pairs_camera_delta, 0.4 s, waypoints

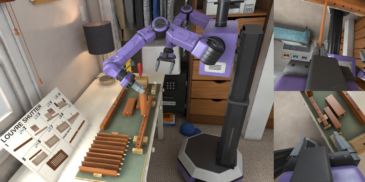R 180 -139 1287, -26 96 -7, -85 -20 49, 94. L 30 -4 1020, 80 58 16, 20 -51 84, 7. Base. Camera 746, -9 -86 -50

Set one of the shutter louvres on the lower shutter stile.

R: position x=+0 y=+0 z=+0 | L: position x=+2 y=+2 z=+1 grip=-7 | base forward=+0 left=+0 turn_left=+0.0
